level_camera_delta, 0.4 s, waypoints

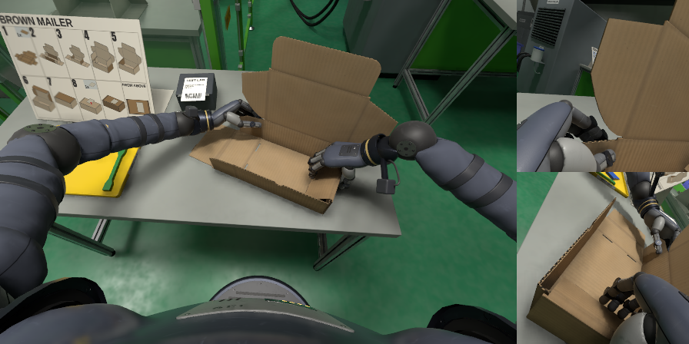R 186 529 304, 1 100 -1, -90 1 43, 63, tips 15 9 125, 21 88 126, 4 86 125, -13 82 121, -27 84 109. L -1 512 487, 88 39 -28, -41 33 -85, 0, tips 19 -45 122, 20 -58 125, 5 -52 125, -12 -47 119, -27 -53 110. Camera 1375, 0 85 53, 100 0 0

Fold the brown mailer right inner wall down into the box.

R506502498500500502492t500505500i500494500m500497500r500499500l500498500 L500507498499500502500t493471483i500522490m500516491r500503498l500500500
